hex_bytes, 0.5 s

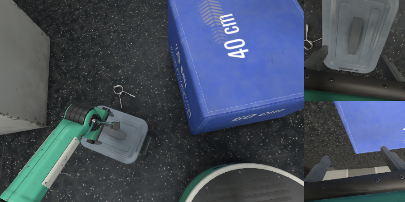R 503 412 443, -2 83 56, -99 7 -13, 110. L -268 712 130, -1 100 0, -35 0 -94, 110. Camera 1006, -10 94 32, 99 10 0

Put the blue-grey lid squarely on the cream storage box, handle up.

80080180080080080000080280E77D800800800008
